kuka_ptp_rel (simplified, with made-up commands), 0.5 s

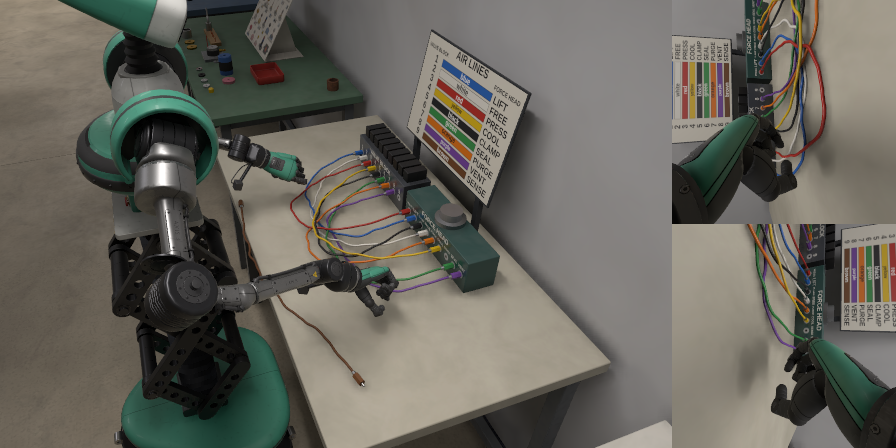R joints -24 64 -7 113 16 -24 -10, 427 -374 55, 47 -44 -77, 67 74 -1, 11, tips 17 29 107, 18 66 107, 6 44 74, -10 41 66, -21 39 59. L joints -19 42 -25 126 -17 -46 -1, 382 212 56, 49 46 -74, -70 71 -2, 10, tips 18 -29 107, 18 -65 108, 6 -43 74, -10 -40 66, -21 -39 60. Torso joints 351. Base. Camera 6 -1169 982, 27 74 -61, 94 -35 0

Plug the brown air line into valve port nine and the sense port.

R: PTP_REL {A1 -19.23, A2 -14.99, A3 19.80, A4 4.84, A5 -10.95, A6 -5.15, A7 7.06}
R: GRIP(11.2)
L: PTP_REL {A1 -16.51, A2 -12.73, A3 -1.03, A4 5.80, A5 -25.99, A6 -11.33, A7 14.94}
